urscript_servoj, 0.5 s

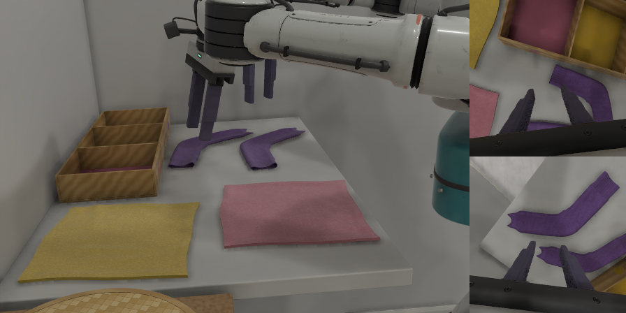R joints 99 27 -88 70 -90 96 -118, 586 -189 112, 10 -5 -99, 34 94 -2, 50. L joints 97 9 -89 65 82 -89 -64, 600 42 91, 24 4 -97, 84 -51 19, 54. Torso joints 255. Base. Camera 19 826 373, 51 -79 -34, -85 -52 -5
servoj([1.7263, 0.4719, -1.5394, 1.2158, -1.5792, 1.6794, -2.0582]) # right
rq_move(155) # right
servoj([1.6892, 0.1579, -1.5549, 1.1395, 1.4396, -1.5503, -1.1237]) # left
rq_move(147) # left
set_torso([0.255])
set_base([0.000, 0.000, 0.0000])

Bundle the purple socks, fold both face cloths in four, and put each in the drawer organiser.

servoj([1.6525, 0.3492, -1.5758, 0.9129, -1.6578, 1.5546, -2.1234]) # right
rq_move(179) # right
servoj([1.6644, 0.1168, -1.6422, 1.0320, 1.3820, -1.4076, -1.9572]) # left
rq_move(179) # left
set_torso([0.254])
set_base([0.000, 0.000, -0.0001])
